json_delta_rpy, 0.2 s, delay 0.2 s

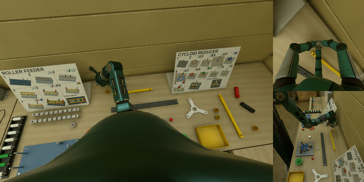R 553 169 105, 37 13 -92, 35 -94 1, 20, tips 0 -17 152, 17 10 152, -16 9 152. Base. Camera 94 -6 792, 48 -4 -88, -8 -100 0

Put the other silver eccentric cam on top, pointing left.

{"arm": {"position": {"x": 11.2, "y": -27.4, "z": 26.2}, "rotation": {"roll": -12.1, "pitch": -12.0, "yaw": 14.5}, "grip": 0.04}}
